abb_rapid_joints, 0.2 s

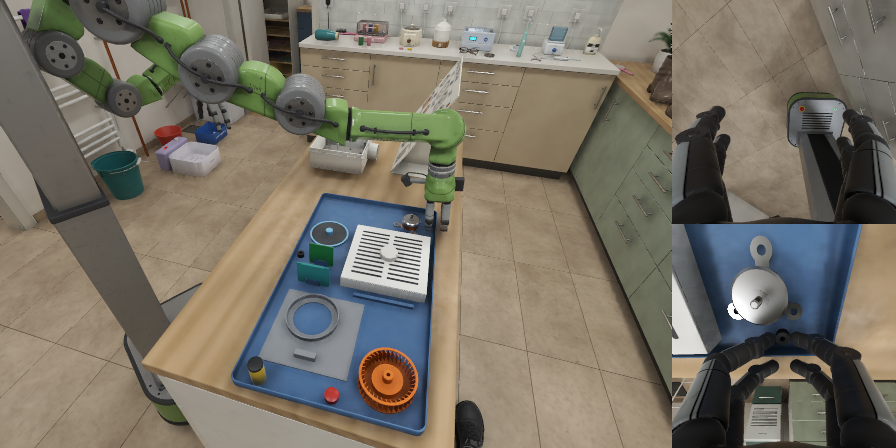R joints 40 51 5 31 149 96 77, 555 -602 20, 7 -10 -99, 82 57 0, 15, tips 18 -17 146, 18 14 145, -18 15 145, -18 -14 145. L joints 14 -37 63 87 60 -147 136, 373 267 57, 0 0 -100, 0 -100 0, 126, tips 18 74 147, 18 -74 147, -18 -74 147, -18 74 147. Torso joints 790. Base. Camera -90 -942 581, 51 58 -64, 76 -65 1
T_ROB_R: MoveAbsJ [39.7,50.9,4.6,31.2,149.2,95.8,76.5], vmax, fine, tool0;
T_ROB_R: g_MoveTo 15.2;
T_ROB_R: Set_thumb [18.4,-16.8,145.5];
T_ROB_R: Set_index [18.4,14.5,145.2];
T_ROB_R: Set_middle [-18.4,14.7,145.2];
T_ROB_R: Set_ring [-18.4,-14.3,145.2];
T_ROB_L: MoveAbsJ [13.6,-37.1,62.6,86.9,59.5,-147.2,135.9], vmax, fine, tool0;
T_ROB_L: g_MoveTo 126.1;
T_ROB_L: Set_thumb [18.4,74.0,146.6];
T_ROB_L: Set_index [18.4,-74.1,146.5];
T_ROB_L: Set_middle [-18.4,-74.1,146.5];
T_ROB_L: Set_ring [-18.4,74.1,146.5];
Set_torso [789.9];
Set_base [0.0,0.0,0.0];

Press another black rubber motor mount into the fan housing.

T_ROB_R: MoveAbsJ [39.7,51.2,4.4,31.0,149.3,95.5,76.7], vmax, fine, tool0;
T_ROB_R: g_MoveTo 22.2;
T_ROB_R: Set_thumb [18.4,-18.7,146.8];
T_ROB_R: Set_index [18.4,19.6,146.7];
T_ROB_R: Set_middle [-18.4,18.8,146.7];
T_ROB_R: Set_ring [-18.4,-19.1,146.3];
Set_base [0.0,-0.1,0.0];
